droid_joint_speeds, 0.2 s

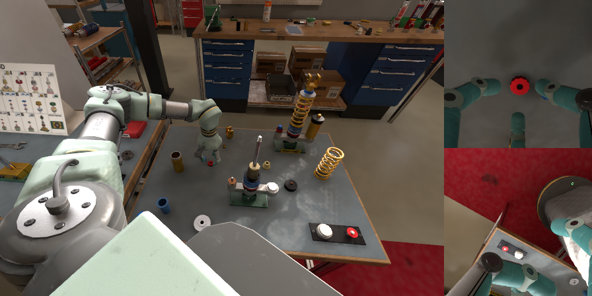R joints 127 72 -92 117 -126 151 43, 336 -381 1129, 0 0 -100, -58 82 0, 71, tips 0 29 102, 44 25 147, -44 26 146. L joints 75 62 -97 95 -124 84 143, 465 401 771, 0 0 -100, -68 73 0, 46, tips 0 31 147, 27 -15 147, -26 -15 146. Torso joints 330. Base. Head 38 46. Camera 89 49 1370, 55 42 -72, 61 -79 0

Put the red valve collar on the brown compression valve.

[0.00, 0.00, 0.00, 0.00, 0.00, 0.00, 0.00, 0.50, 0.000, 0.000, 0.000, 0.000, 0.000, 0.000, 0.000, 0.000, 0.000, -0.16, -0.05, 0.01, -0.10, -0.01, -0.16, 0.04, 0.68, 0.000, 0.000, 0.000, 0.000, 0.000, 0.000, 0.000, 0.000, 0.000, 0.000, 0.000, 0.000, 0.00, 0.00, 0.00]
